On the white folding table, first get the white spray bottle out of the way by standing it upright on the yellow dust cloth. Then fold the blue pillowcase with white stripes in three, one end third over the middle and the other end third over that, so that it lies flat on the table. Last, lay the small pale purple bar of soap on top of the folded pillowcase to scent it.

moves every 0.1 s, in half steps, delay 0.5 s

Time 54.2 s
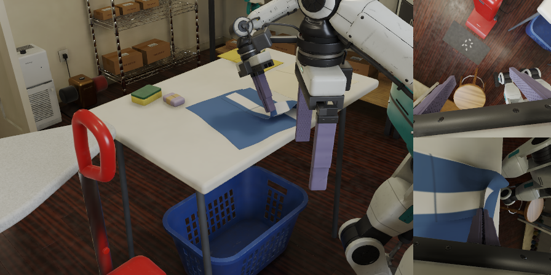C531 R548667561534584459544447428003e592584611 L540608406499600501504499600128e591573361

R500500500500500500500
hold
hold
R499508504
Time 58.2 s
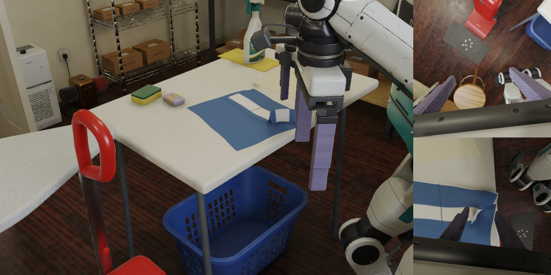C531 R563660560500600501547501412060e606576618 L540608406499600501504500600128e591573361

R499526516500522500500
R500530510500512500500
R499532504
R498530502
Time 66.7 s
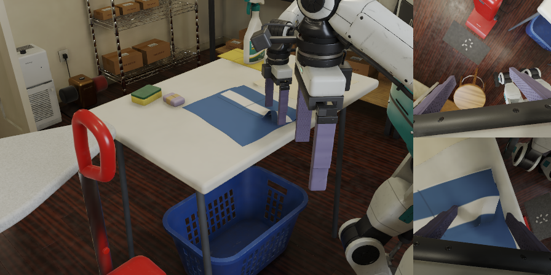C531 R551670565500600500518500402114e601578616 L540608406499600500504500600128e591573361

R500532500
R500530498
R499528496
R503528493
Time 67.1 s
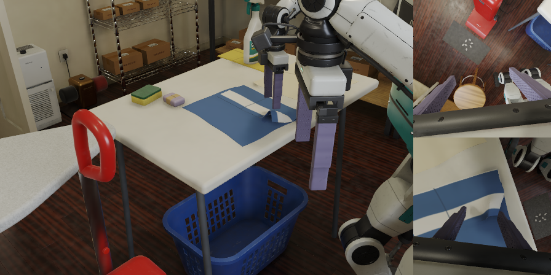C531 R549664571500600500518500402074e604576617 L540608406499600501504500600128e591574361

R503526493
R501524496
R500514498
hold
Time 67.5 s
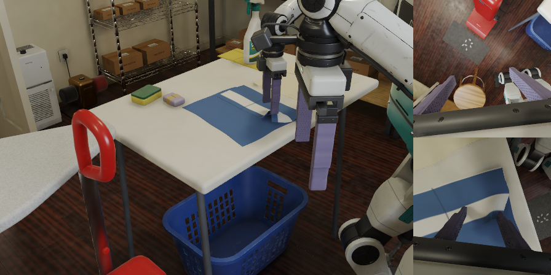C531 R549670571500600500518500402072e602578616 L540608406499600501504500600128e591574361

hold
R501504496500500500506
R503504493500500500514
R504506491
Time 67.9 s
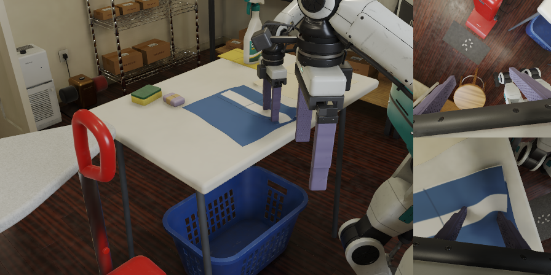C531 R549675570500600500518500402072e601580616 L540608406499600501504500600128e591574361

R504506491500500498519
R504506491
R502506491
hold
R503506497
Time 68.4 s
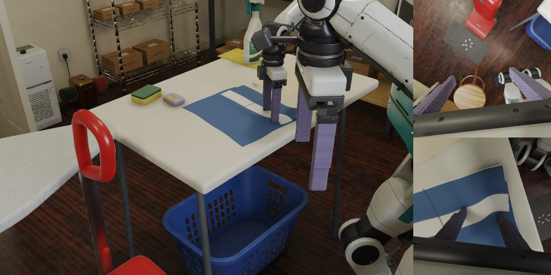C531 R549675569500600500518500402084e601580616 L540608405499600501504500600128e591574361

hold
hold
R502476500e504486501
R500446500498498500497
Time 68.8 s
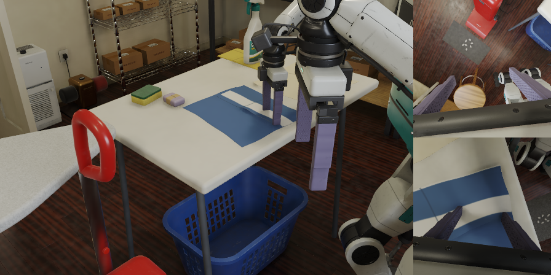C531 R549675567500600500518500402093e599580615 L540608405499600501504500600128e591574361

R486428503498486500500
R475428505500474500500
R465450507502466500507
R461474510502462500500
R456490513500456500500
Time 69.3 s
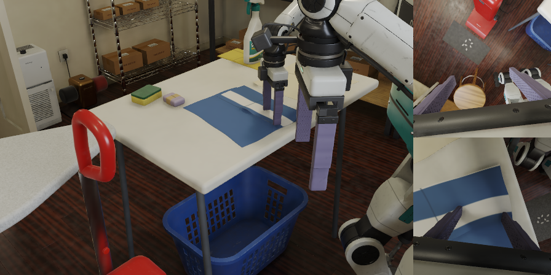C531 R549672567501600500518500402094e601577616 L540608406499600500504500600128e591574361

R448496515500448498495
R437498520500436500500e460494476
R427500522500426500491e457496472
R423500522500422500500e454500467
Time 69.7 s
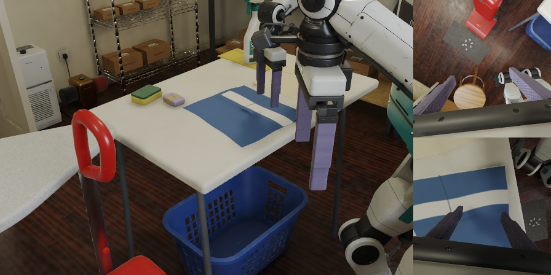C531 R543659569500600500538500407090e599574614 L540608405499600501504500600128e591574361

R423498520500420502493
R421494521500420502500
R421494521500420502496
R423498524500420502500
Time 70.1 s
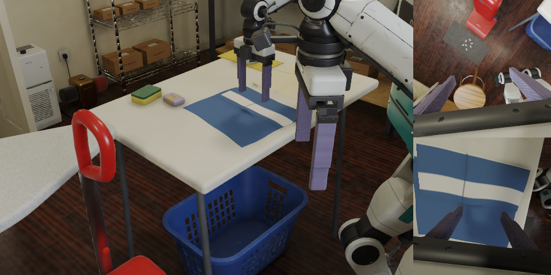C531 R531658573501600500573499432091e591573609 L540608406499600500504500600128e591573361

R424500526500422502500
R425502524500426502500
R430508519500432502496
R450528513502452502500
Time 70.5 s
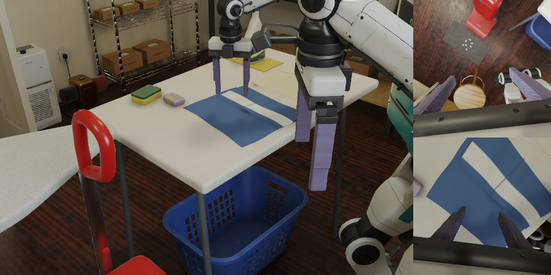C531 R516657577501600500597499477078e583575603 L540608406499600500504500600128e591573361

R469546509502472502500
R485536505502486502500
hold
hold
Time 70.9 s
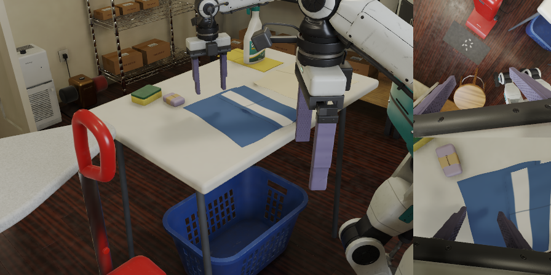C531 R497657582501600499592499540070e569581585 L540608406498600500504500600128e591573361

hold
R505520497500498500500
R510540492500494500500
R514546489500494502500
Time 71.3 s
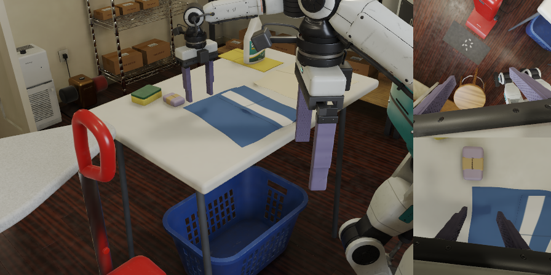C531 R491664583501600500582499557070e565586577 L540608406499600500504500600128e591573361

R512542489500494502500
R509534492
R503524497
R500512500
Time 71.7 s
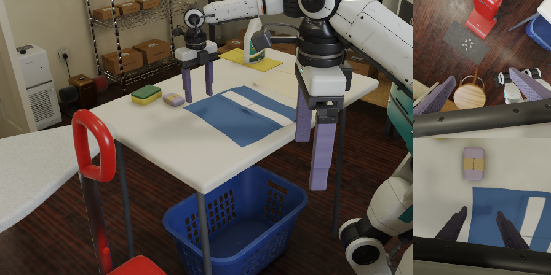C531 R492667583501600501581499558070e566587579 L540608405499600501504499600128e591573361

R500506500
hold
hold
R505506505498500500488
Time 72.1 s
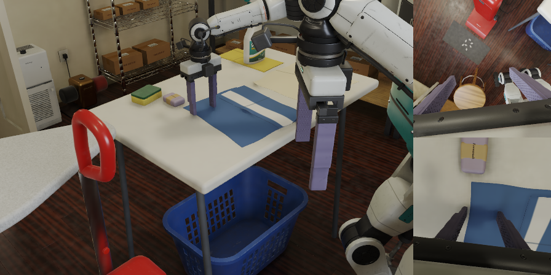C531 R494675581500600501579499561070e567590582 L540608406499600501504499600128e591573361

R510508508498500500484
R510508508
hold
hold
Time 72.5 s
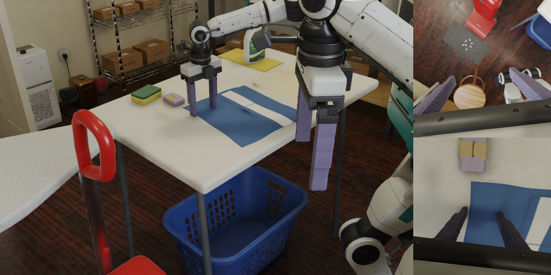C531 R494676581500600501579499561070e567590581 L540608405499600501504500600128e591573361

R500506500500500498500
R503494503505500493500
R508482507508500488500
R510472508511500485500
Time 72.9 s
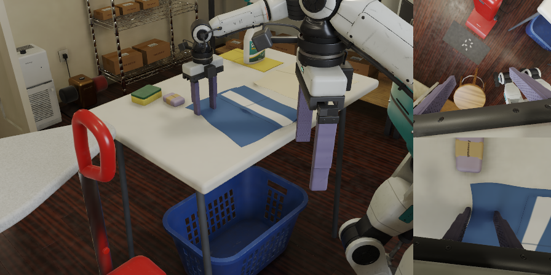C531 R496675582500600501579499561054e568590584 L540608405499600501504499600128e591573361

R512468510515500485500
R512472510517498484500
R512480510519498486500
R514496509518498488500
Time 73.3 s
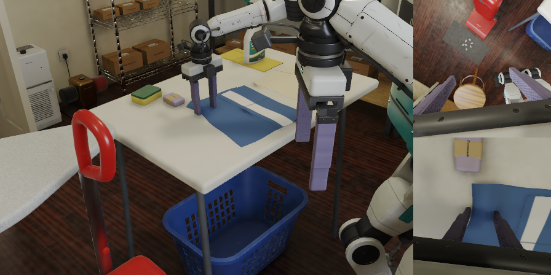C531 R497674583505600504579493561054e566590580 L540608406499600500504500600128e591573361

R515510511514498491500
R512518510511500494500
R507522505508500498466
R497518497507498503500
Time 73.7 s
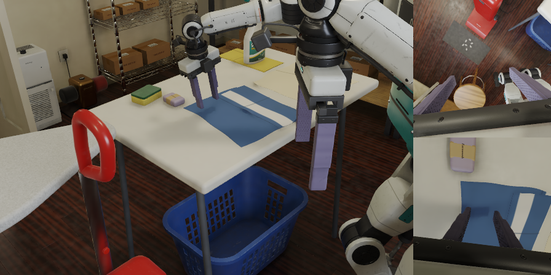C531 R499669585515598514577479560054e563589572 L540608406499600500504500600128e591573361

R488510490507496505460
R480510484509496506460
R478510484509496506472
R486506491505498505500
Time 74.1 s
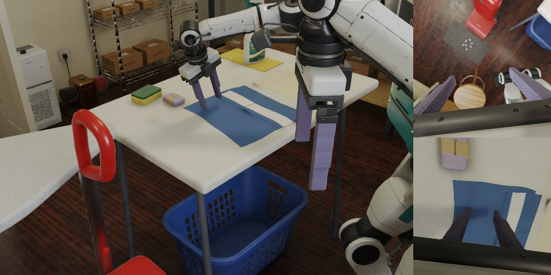C531 R502671587521595524575469558054e561592564 L540608406499600500504500600128e591573361

R495502497
hold
hold
hold
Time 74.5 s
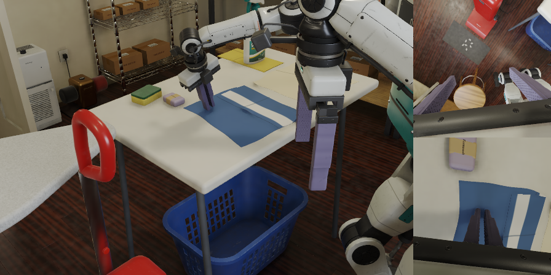C531 R498674584516594531575468558000e561594561 L540608405499600501504500600128e591573361

R500478500498500500525
R498460498495500503540
R493462497485500507540
R492476493476502511540
R490484492470502514540
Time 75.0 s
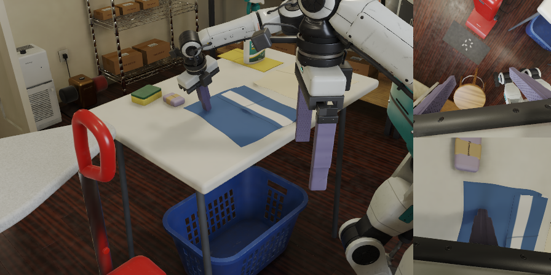C531 R498674584515594532575469558000e561593561 L540608405499600501504500600128e591573361

R490486490470502514532
R490490492474502512500
R489494494479502508500
R493498497487502505500
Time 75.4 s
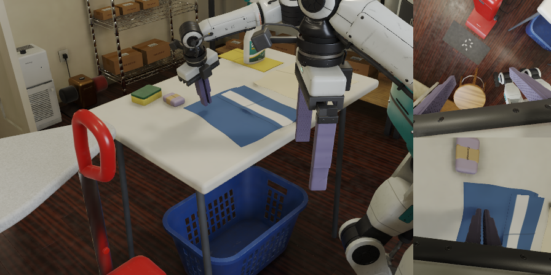C531 R497667583511596524576476560027e563586573 L540608405499600501504499600128e591573361

R498498498
hold
hold
R504520501
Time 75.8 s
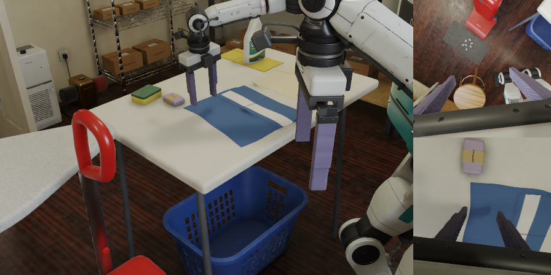C531 R494665581502600504579496562070e567584582 L540608405499600501504499600128e591573361

R509540502
R509546504502500500500
R507542503
R504532499
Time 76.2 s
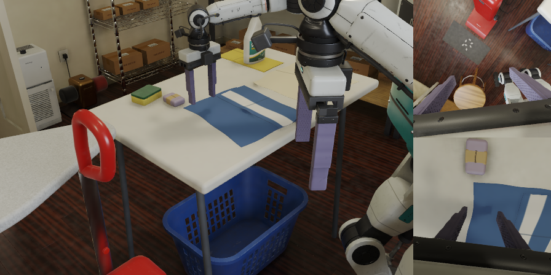C531 R494664581500600500579499561070e568585583 L540608406499600501504500600128e591573361

R502524500
R500512500
hold
hold
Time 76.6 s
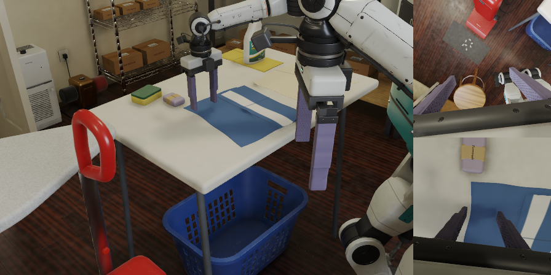C531 R495672581501600501579499561070e568588584 L540608406499600501504500600128e591573361

R507506505500500498487e505494505
R512506510500500500484
hold
hold
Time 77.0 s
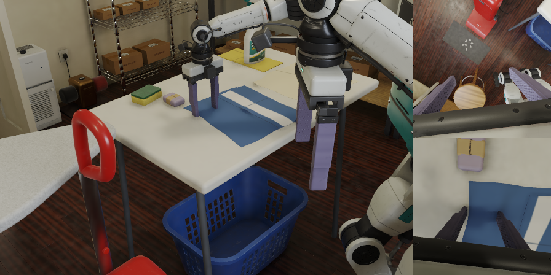C531 R496676581501600501579499561070e568590583 L540608405499600501504500600128e591573361

hold
hold
hold
hold
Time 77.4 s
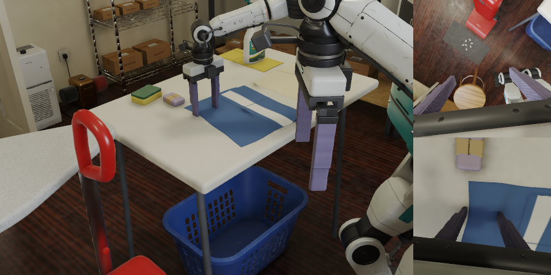C531 R497676582500600501579499561070e569589585 L540608405499600501504499600128e591573361

hold
R505496505506500491500
R510484508512500481500
R510472508516500478500
R510466510518500480500
R512468510521498483500
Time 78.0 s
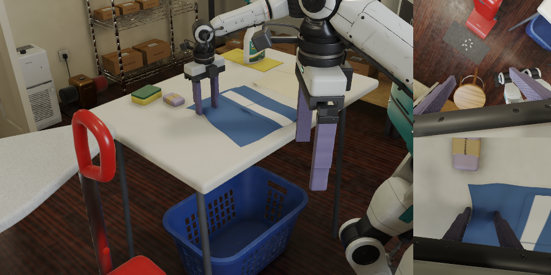C531 R497676582501600502579498561055e569589585 L540608405499600501504499600128e591573361

R512474508522496487500
R507484505515498495500
hold
R502500502502500500500
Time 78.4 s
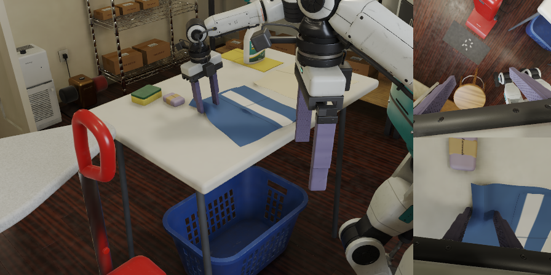C531 R499671584514598511578483560054e562590570 L540608406499600500504500600128e591573361

hold
hold
hold
hold
